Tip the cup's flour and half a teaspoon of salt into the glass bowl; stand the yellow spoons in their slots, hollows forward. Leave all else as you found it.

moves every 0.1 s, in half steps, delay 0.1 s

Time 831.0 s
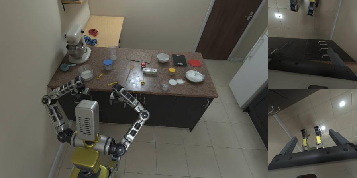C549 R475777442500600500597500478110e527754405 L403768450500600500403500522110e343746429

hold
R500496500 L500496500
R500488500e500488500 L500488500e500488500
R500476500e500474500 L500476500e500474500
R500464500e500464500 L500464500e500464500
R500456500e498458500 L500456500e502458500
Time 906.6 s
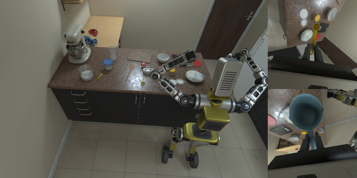C549 R705730526444582509484500401019e770721469 L617704501525575561492438578013e550711468

B486499570
L498500500 B485499573
B485499576
B485499579
R498500500 B484499581
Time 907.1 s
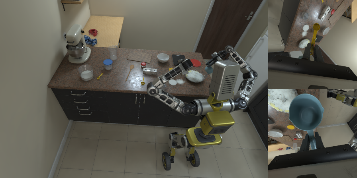C549 R674730526443582494511500401019e752721488 L596704478507575566472438573013e540711428

B483499582
B483499584
B483499585
B483498586
B483498587
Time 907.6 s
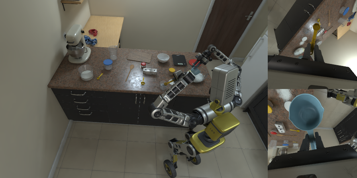C549 R640730516448582477541500409019e726721504 L580704446487575565450438561013e542711381

B483499587
B483499587
B483499586
B483498585
B483499584
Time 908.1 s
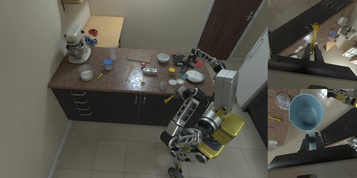C549 R609730494458582461568500427019e694721510 L575704409466575557433438542013e560711336

B483499583
B484499581
B484499578
B485499576
B485499573
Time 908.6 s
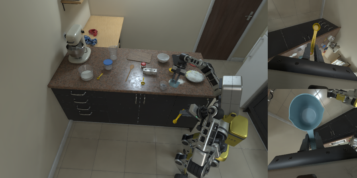C549 R588730465472582450587500451019e664721507 L581704374451575544424438519013e590711300

B486499570
R500500502 B487499567
B488499564
R500500502 B488499559
B489499555
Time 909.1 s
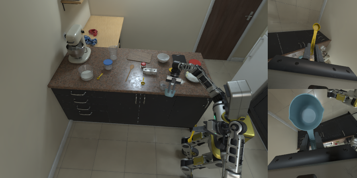C549 R577730437486582445597500475019e640721497 L595704347441575530421438499013e622711278

B490500551
B491500546
B491500541
L500500502 B492500537
B494500532
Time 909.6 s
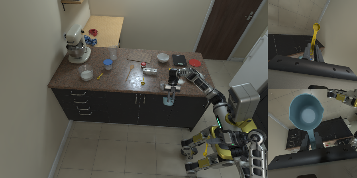C549 R575730416496582443600500494019e626721487 L608704331436575518423438485013e648711267

R500500502 B495500527
B496500521
B497500516
L500500502 B498500510
R500500502 B499500505
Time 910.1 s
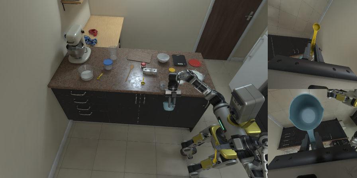C549 R575730405502582443600500503019e619721480 L616704324435575512425438477013e662711264

hold
hold
hold
hold
B501500500
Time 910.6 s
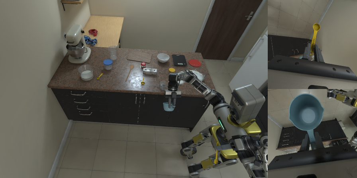C549 R575730405502582443600500504019e618721480 L617704323435575512425438477013e663711264

B504500499
B509500498
B513500497
B517500496
B521500495
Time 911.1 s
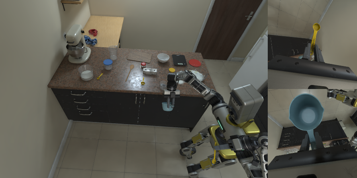C549 R573730405502582443600500504019e616721480 L614704323435575512425438477013e659711264

B525500494
B529500493
B533500492
B537499491
B540499490
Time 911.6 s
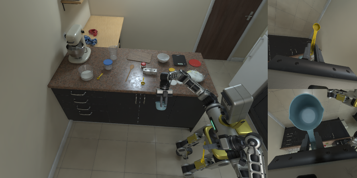C549 R558730407500582443600500501019e604721481 L598704324435575514424438479013e642711264

B543500489
B547500489
B550499488
B553499487
B556499486
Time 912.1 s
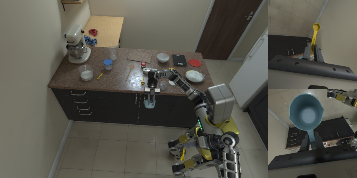C549 R535730411498582443600500497019e584721483 L571704327436575516423438482013e613711265

B559499486
B561499485
B563500484
B566499484
B568499484
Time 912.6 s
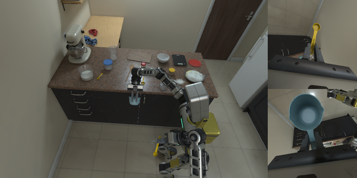C549 R505730418495582443600500491019e557721487 L536704332437575520423438486013e575711267

B570499483
B571499482
B573499482
B574499482
B575499482
